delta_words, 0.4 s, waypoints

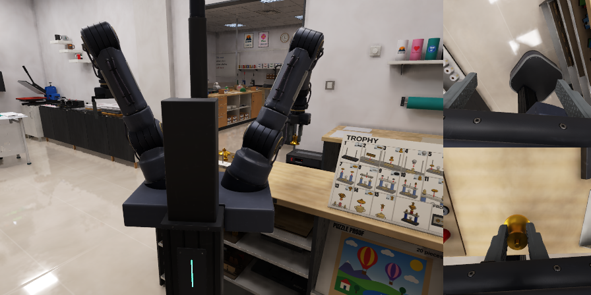R 338 293 1199, -1 100 0, 84 1 -54, 25. L -480 177 1166, 0 100 0, 90 0 43, 110. Base. Camera 1361, 0 27 96, 100 0 0

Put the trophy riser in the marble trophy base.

R right 143 up 46 near 34 tipaway 0 close 25 L right 0 B500500500
